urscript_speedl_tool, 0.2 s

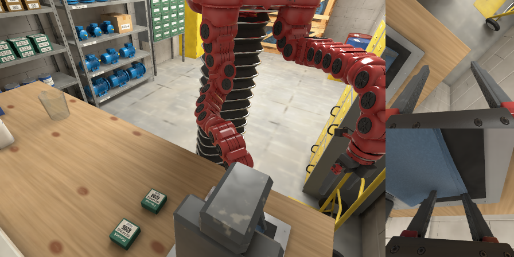R 224 656 312, 31 80 -51, 84 2 54, 49. L 443 505 370, 0 100 0, 98 0 22, 80. Camera 1583, 1 62 79, 100 -2 0

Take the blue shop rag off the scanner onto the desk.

speedl(in_tool([0.015, -0.002, 0.019, 0.00, 0.00, 0.00]), a=5) # right
rq_move(99) # right
speedl(in_tool([0.000, 0.000, 0.000, 0.00, 0.00, 0.00]), a=5) # left
rq_move(0) # left
